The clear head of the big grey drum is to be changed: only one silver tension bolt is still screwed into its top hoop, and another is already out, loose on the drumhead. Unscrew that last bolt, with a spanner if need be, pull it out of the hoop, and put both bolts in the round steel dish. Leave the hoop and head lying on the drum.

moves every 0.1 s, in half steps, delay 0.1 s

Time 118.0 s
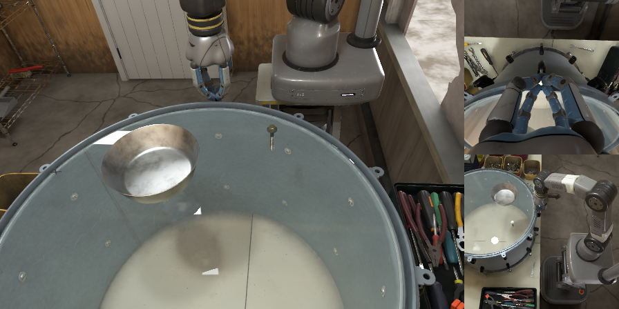C546 R489592380500600500564500424007t500489625i509500622m500509624r490500625e532511428

R499494502t500499500i501500500m500501500r500500499
R501498503t500497500i503500499m500503500r497500500
R501504503t500494500i505500499m500506500r495500500
R499508502i506500500m500506500r494500500
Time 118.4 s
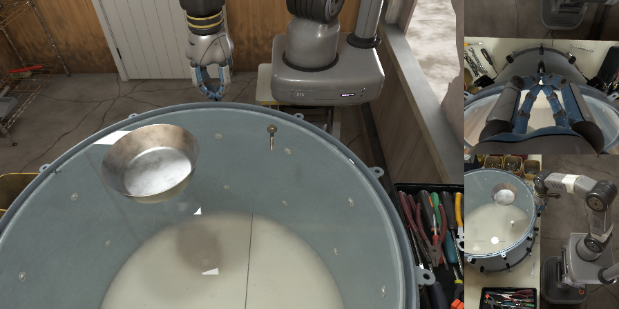C546 R489592380500600500565500424010t500488624i511500623m500511624r489500624e532511428

R499510502t500497499i503500501r496500499
R499510502t500500499i502500501m500502500r498500499
R499508502
hold
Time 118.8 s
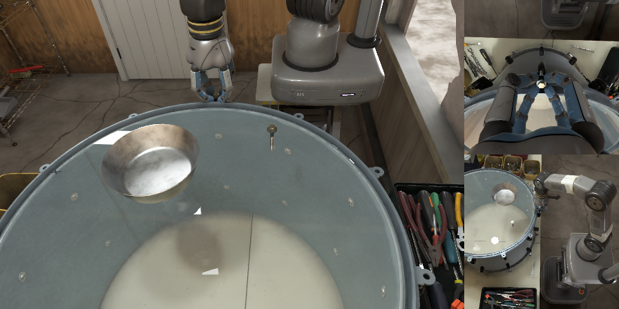C546 R489594380500600500565500424018t500484624i515500623m500515624r486500623e531511427

R500502500
R500502500
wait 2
Rt500503498i496500498m500495498r502500499
Rt500510495i486500493m500486493r511500494
Rt500517491i477500486m500476485r521500487
Rt500521486i470500477m500469476r529500478
